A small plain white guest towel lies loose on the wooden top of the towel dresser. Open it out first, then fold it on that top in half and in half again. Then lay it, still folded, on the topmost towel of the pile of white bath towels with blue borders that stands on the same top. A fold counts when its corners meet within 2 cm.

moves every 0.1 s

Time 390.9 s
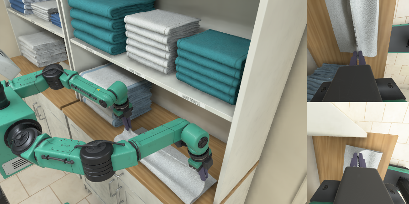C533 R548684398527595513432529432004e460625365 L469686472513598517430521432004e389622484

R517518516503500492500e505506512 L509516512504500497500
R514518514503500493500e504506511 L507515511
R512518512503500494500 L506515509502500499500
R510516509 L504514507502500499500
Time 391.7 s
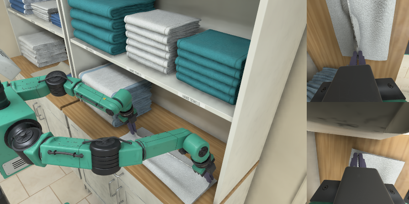C533 R556695405535592517436537433004e463629373 L474696477515597520430525433004e392629481

hold
R501500501501501498500 L501500504502500499500
R503501503 L504501506
R505501504501500498500 L505501507502499499500
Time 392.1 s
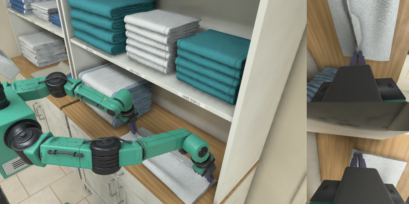C533 R557696406536591518436539434004e463629374 L476696478516596521430526433004e392629479

R505501504501500498514 L504500507503499498514
R503498502 L502498505
R500494500500500499532 L500496503501500499532
R498493501500500499500 L499495501
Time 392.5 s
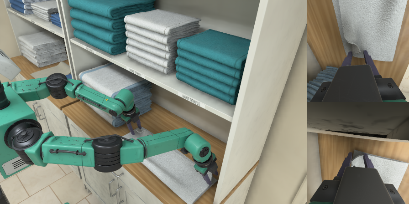C533 R558695407537591519436540434036e464630376 L477696480517596523431529433036e393630478

R499493502500500499518 L499494501500500500518
R499493501 L500494502
R499492501 L500493501
R497485501 L499485500501500499500
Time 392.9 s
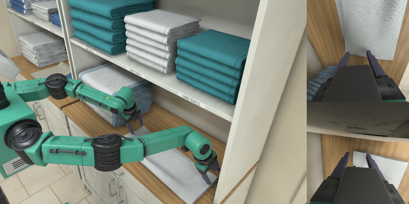C533 R559693407538591519436540434054e464629377 L478693481517596523431528433054e393630476

R496477501501500499500 L499474499
R494472501 L500469499501500499500
R494473500500500499500 L499471499
R496484500 L499482500
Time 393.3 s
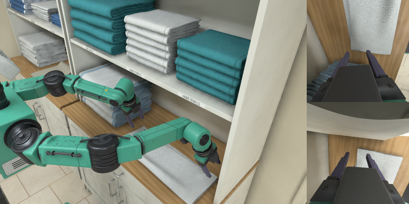C533 R558682408539590519437542434054e463626373 L479681480518595524431530434054e393625475

hold
hold
R498499501
hold
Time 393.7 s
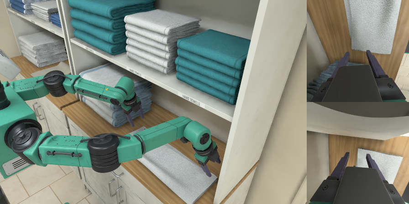C533 R558682408539590519437541434054e463625373 L479681481518595524431530434054e393625474

hold
L496498499
R497498500 L495498499
hold
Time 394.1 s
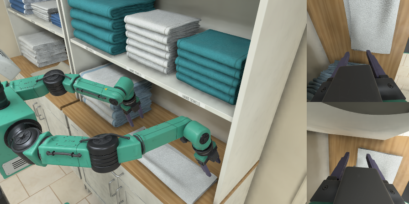C533 R558682408539590519437541434054e463625373 L479681480518595525431530434054e393624475

L497499500
R498498500
hold
R495499503499498500500 L496499498500497498500
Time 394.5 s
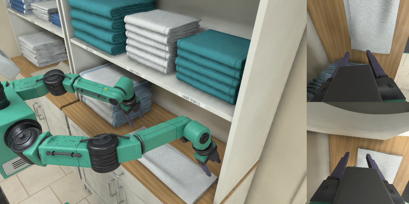C533 R558682408539590519437541434054e463625373 L479681480518595524432530434054e393624475

R485501512496489500500e499495498 L491499492499489494500
R476502521494482501500 L485500487497481491500
R471502527493479501500 L482500486495477490500
R469503530492478502503 L482501486495476489500
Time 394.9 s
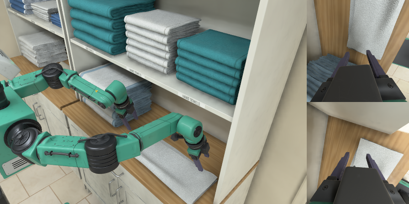C533 R548683417533592520456534417054e462624371 L473681475524593526457534416054e389621484

R468503532492477502500 L483503487495476489500e491493514
R466503534492477502506 L483504488494477489500e491493513
R464503535492477502500 L483504489493477489500
R463503537492477502500 L483504490493478488497
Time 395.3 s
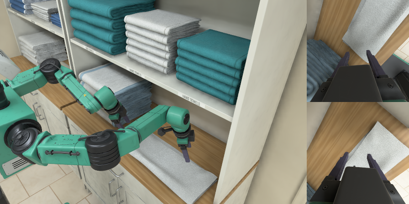C533 R534685432524595518487522403060e462623372 L467683470530591528494531405054e385618490

R462503539492477502500 L484505491493479489500
R461503541492477502500e503493523 L486506493493480489500
R460504543493476502500e503493527 L488506495493481490500
R459504544493476502503e501493529 L489506497493482490500
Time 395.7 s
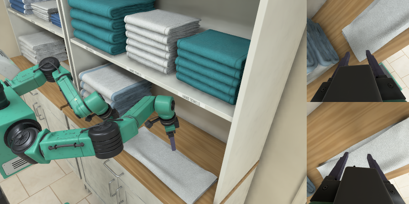C533 R518687450516598514521510403060e463620381 L461686467537588529526520406051e382619495

R457504544493476502500e501495533 L491506498493484491500
R458504544494477502500e499496535 L493506499493486491500
R459504544494479502500 L494506500493488492500
R460505542493482501500 L494506502493489492500
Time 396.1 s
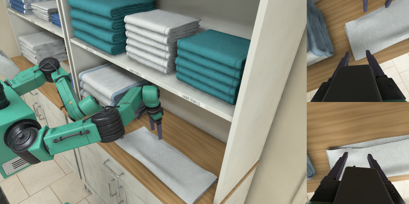C533 R500689469510599508551501414063e463618395 L459688467542586528546506411051e380621499

R461506540494484500500 L496506502493491493500
R463506539494486499500 L497507503492493494500
R464506538494487499500e485503543 L498507503492494494500e491506510
R468506532495490499500 L498506503494496495500
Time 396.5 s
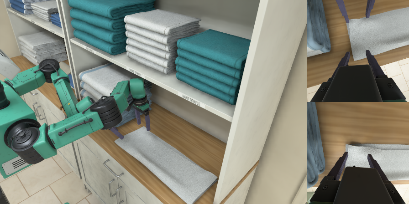C533 R485692485510599500567493426063e458620413 L458692468547585524555492417051e377624503

R482503518497495499500 L498503502497498497500
R494500505
hold
hold
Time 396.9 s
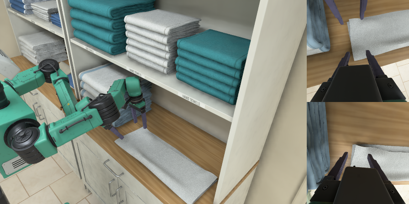C533 R482693488511599498569491428063e455620418 L458692468549584523556490418051e376625504

hold
hold
R500499500 L500499501
R501500499
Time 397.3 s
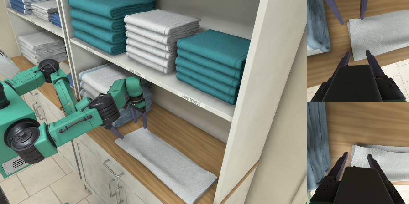C533 R483693488511599498569491428063e455620418 L458692469549584523556490418051e376625504

hold
L500499500
hold
hold
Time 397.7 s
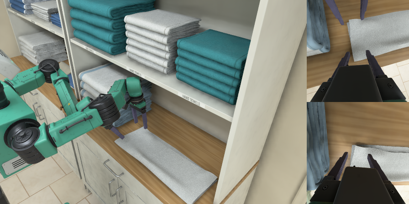C533 R483693488511599499569491428063e455621418 L458692469549584523556490418051e376625504

R499506500 L498507499
R499517500 L497518499
R498523500 L498523500
R498521500500499499483 L498521500500500499488
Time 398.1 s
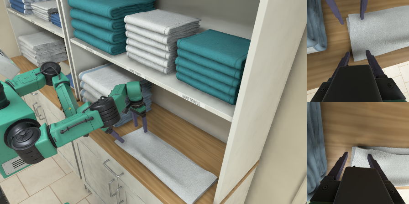C533 R483701488511599498569491428063e456624419 L458700469548585523556490418051e376628504

R500514498 L498514498499500499500
R501505496499500499472 L500505496498500499478
R502502496499500499500 L501502496498500499500
R504503495498500498490 L502502496497500498490
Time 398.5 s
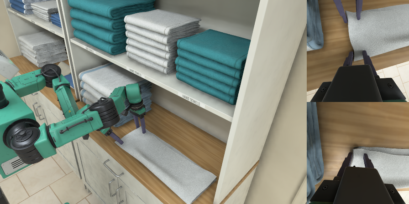C533 R483702488513599497569489429028e456625419 L458702467551584521556487418021e377631504

R506503494497500497490 L503502495496500498490
R506503493496500497490 L504502494496501498490
R507502493496501497490 L504501494497501499490
R507502493497501497490 L504501493498500500494
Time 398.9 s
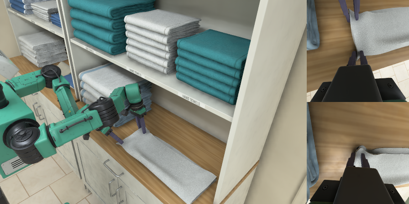C533 R485702485517598492568482429012e455625420 L460701466553583517555481419006e376632505

R507502493501500500491 L503501493501500502494e508495491
R507502493505500505494e507498487 L502501494506500505500e512492485
R506501494507500507494 L502500494508500506500
R505502496507500506495 L501501496507500506500
